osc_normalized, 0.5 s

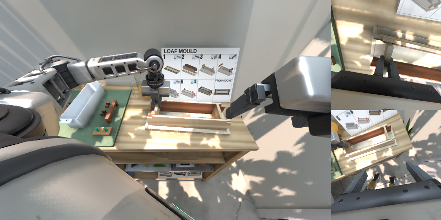R 313 -58 318, 38 14 -91, 34 -94 0, 110. L 405 255 110, 0 -1 -100, 43 -90 1, 12. Base. Head 30 48. Camera 108 39 480, 58 34 -74, 50 -87 0

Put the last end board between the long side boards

[0.000, 0.000, 0.000, 0.000, 0.000, 0.000, -1.00, -0.004, -0.004, -0.192, 0.000, 0.000, 0.000, 1.00, 0.000, 0.000, 0.000, 0.000, 0.000]
